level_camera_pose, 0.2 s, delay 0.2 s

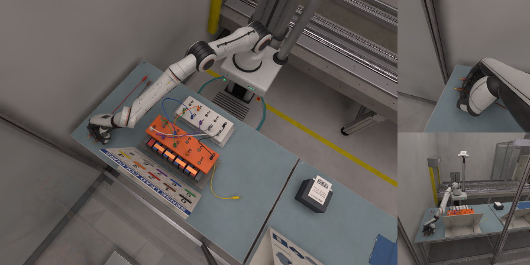R -464 1109 363, -34 84 -42, -79 -1 62, 0, tips 25 50 155, 26 79 157, 9 61 105, -14 57 94, -31 55 84. Base. Camera 1113, 5 94 35, 100 -5 0
R384777341466584458421499562000t500500500i500500500m500500500r500500500l500500500 B500500500

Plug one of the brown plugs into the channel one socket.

R384778341466584458421500562000t500504498i500496498m500500498r500500497l501501498
